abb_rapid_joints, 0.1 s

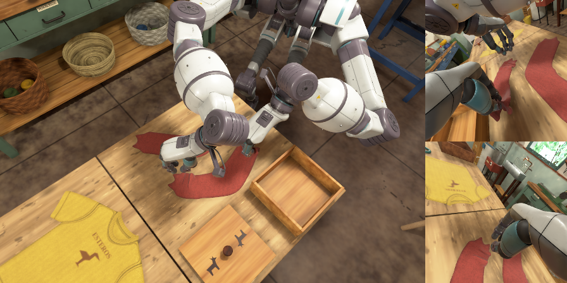R joints 146 7 -96 53 -113 111 -70, 987 -49 93, 1 -2 -100, 31 -95 3, 7, tips 21 47 152, 29 74 156, 5 74 155. L joints 115 37 -46 109 56 -95 39, 823 107 93, 6 -2 -100, -96 27 -6, 0, tips 20 -45 154, 28 -62 155, 7 -61 154. Torso joints 155. Camera 1263 168 855, -46 -19 -87, -45 89 4
T_ROB_R: MoveAbsJ [146.5,6.9,-95.6,53.3,-112.8,111.0,-70.4], vmax, fine, tool0;
T_ROB_R: g_MoveTo 6.8;
T_ROB_R: Set_thumb [20.9,46.9,152.0];
T_ROB_R: Set_index [29.2,74.0,155.8];
T_ROB_R: Set_middle [5.5,74.2,155.3];
T_ROB_L: MoveAbsJ [114.8,36.6,-46.2,108.9,55.7,-95.4,38.7], vmax, fine, tool0;
T_ROB_L: g_MoveTo 0.0;
T_ROB_L: Set_thumb [20.0,-45.2,154.1];
T_ROB_L: Set_index [28.0,-62.1,154.6];
T_ROB_L: Set_middle [6.7,-60.9,154.0];
Set_torso [155.4];

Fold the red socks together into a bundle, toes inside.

T_ROB_R: MoveAbsJ [146.3,6.7,-95.5,54.2,-112.8,110.9,-70.0], vmax, fine, tool0;
T_ROB_R: g_MoveTo 64.2;
T_ROB_R: Set_thumb [21.0,14.9,153.1];
T_ROB_R: Set_index [30.2,100.0,154.8];
T_ROB_R: Set_middle [5.5,101.3,154.3];
T_ROB_L: MoveAbsJ [114.2,37.6,-46.8,110.9,54.2,-93.5,39.7], vmax, fine, tool0;
T_ROB_L: Set_thumb [24.1,-76.1,142.1];
T_ROB_L: Set_index [28.7,-41.9,146.0];
T_ROB_L: Set_middle [7.0,-52.9,149.6];
Set_torso [154.2];
